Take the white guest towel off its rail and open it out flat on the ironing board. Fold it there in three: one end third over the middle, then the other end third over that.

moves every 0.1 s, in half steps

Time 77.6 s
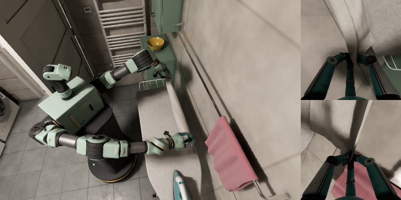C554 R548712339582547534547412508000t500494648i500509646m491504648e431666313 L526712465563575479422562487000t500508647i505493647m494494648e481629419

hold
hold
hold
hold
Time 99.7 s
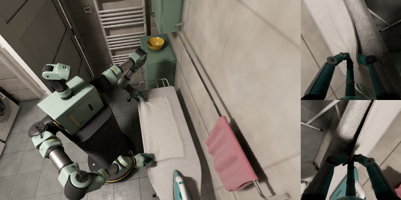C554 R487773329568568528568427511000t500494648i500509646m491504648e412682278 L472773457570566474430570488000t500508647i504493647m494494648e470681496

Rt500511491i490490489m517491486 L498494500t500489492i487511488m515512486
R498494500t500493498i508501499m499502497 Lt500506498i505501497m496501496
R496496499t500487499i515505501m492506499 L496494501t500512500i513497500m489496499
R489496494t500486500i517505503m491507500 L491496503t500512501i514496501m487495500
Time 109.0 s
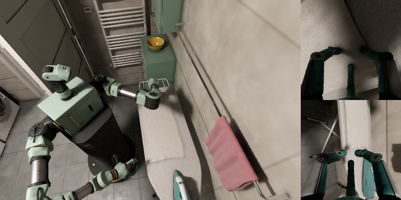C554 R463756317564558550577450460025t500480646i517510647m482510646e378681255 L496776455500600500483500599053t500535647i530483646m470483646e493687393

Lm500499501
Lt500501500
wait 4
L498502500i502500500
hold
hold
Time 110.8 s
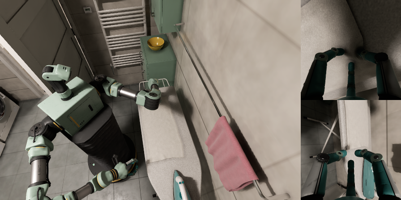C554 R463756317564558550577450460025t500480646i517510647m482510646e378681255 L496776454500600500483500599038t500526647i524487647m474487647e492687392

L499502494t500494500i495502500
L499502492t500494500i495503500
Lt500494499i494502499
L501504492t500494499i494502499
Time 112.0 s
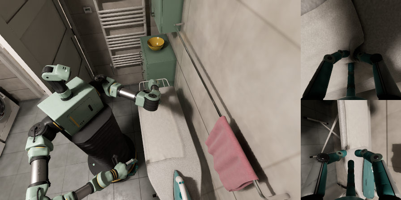C554 R463756317564558550577450460025t500480646i517510647m482510646e378681255 L496776452499600500483500599023t500516646i511495648m474486646e491687390

Lt500493498i491504495m508504498
Lt500492497i490504494m510505497
hold
Lt500494498i492505496
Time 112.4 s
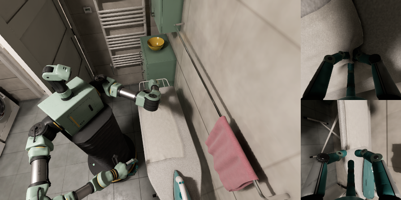C554 R463756317564558550577450460025t500480646i517510647m482510646e378681255 L497776452500600500483500599011t500512645i508495645m483490644e491687390

Lm503502499
hold
Rt500498501i502501500m498501501 Lt500494497i491506495m503502499
Rt500489501i510505500m491505501 Lt500486493i482511488m512507494
Rt500481500i517510500m484509500 Lt500478486i473516477m522512486
Rt500476500i521512500m479512500 Lt500477485i471518475m522513485
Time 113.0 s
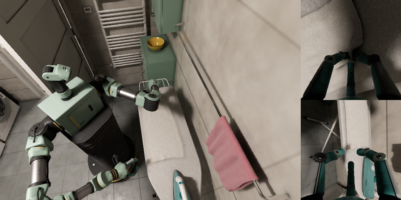C554 R463756317564558550577450460044t500469647i526515647m475515647e378681255 L497776452500600500483500599006t500510645i507495645m488493642e491687390

Rt500478500i520512500m479512500 Lt500477485
hold
hold
hold
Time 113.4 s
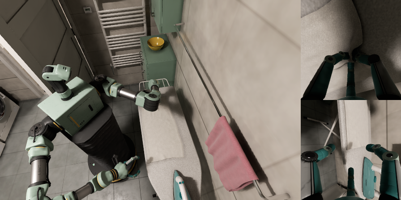C554 R463756317564558550577450460088t500447647i545526647m455526647e378681255 L497776452500600500483500599005t500510645i506495645m488493642e491687390

hold
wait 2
R499496504500496500500 L498494500
R501496506502492498500 L498484500
R504494511502486498500 L501468496
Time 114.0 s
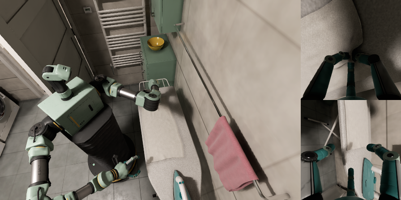C554 R463756318563558552577450461090t500447647i545526647m454527647e379681255 L497775452500600500483500599005t500510645i506495645m488493642e491687390

R505492515505480497500 L501456494
R507490517505476497500 L502444490
R509490520505472495500 L500440486
R509490520505470495500 L502440480502500500500
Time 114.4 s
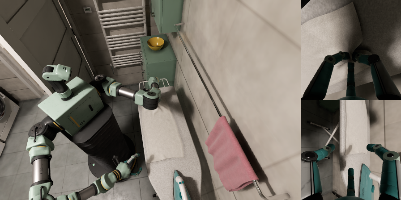C554 R465755321557555561581449471090t500447647i545526647m454527647e381680256 L497767450500600500483500599005t500510645i506495645m488493642e490680388

R509488520507470495500 L502442476
R509488520507470497500 L503444470504500501500
R511490520507470497500 L504446466504500501500
R510490522507470497500 L505450460506500501500e463468447
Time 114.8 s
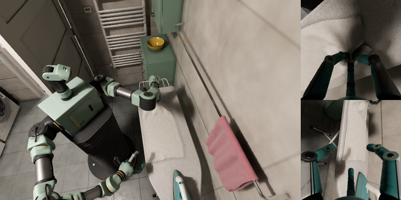C554 R466753324546551572584449483090t500447647i545526647m454527647e386681258 L498759446499600502483498599005t500510645i506495645m489493642e487673382

R510490522507470495500 L503454458508500501500e457474442
R510488522505472495500 L504460452510500502500e452482437
R510488522505472495500 L505464448512500502500
R510486522505472495500 L508468445512500502500
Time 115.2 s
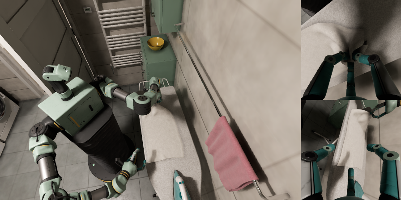C554 R468752328535548580585447495090t500447647i545526647m454527647e391683261 L499752438498600508483492598005t500510645i506495645m489493642e480669373

R510488522507470497500 L508472443512500502500
R510490522507470497500 L508478445512500502500
R510490522507472497500 L508482445510500502500
R509490520505476497500 L507486450510500502500
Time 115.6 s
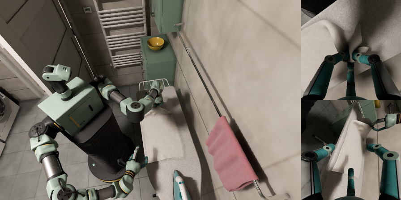C554 R470750332522544587584445507090t500447647i545526647m454527647e398685266 L501749429497599514483486598005t500510645i506495645m489493642e471670363

R507490517505480497500 L505490458508500501500
R504492511503486496500 L503494472
hold
hold
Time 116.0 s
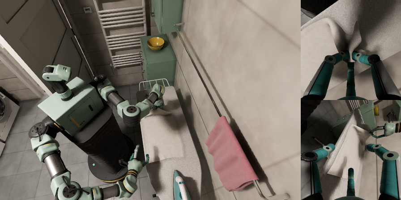C554 R471750333516543589582444512090t500447647i545526647m454527647e402686269 L502748424497598517483483597005t500510645i506495645m489493642e466672358

hold
hold
hold
hold
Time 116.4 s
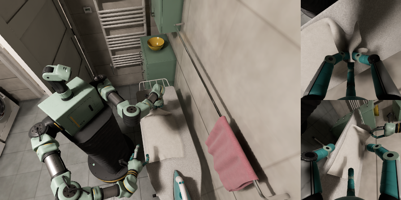C554 R471750333516543589582444512090t500447647i545526647m454527647e402686269 L502748424497599517484483597005t500510645i506495645m489493642e466672358

R497498504
hold
hold
hold
hold
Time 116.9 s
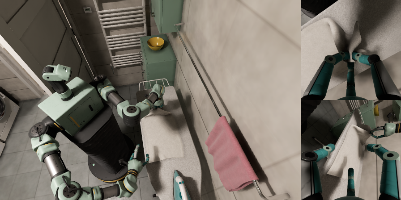C554 R471750333516543589582444512090t500447647i545526647m454527647e402686269 L502748424497599517484483597005t500510645i506495645m489493642e466672358

hold
hold
hold
hold
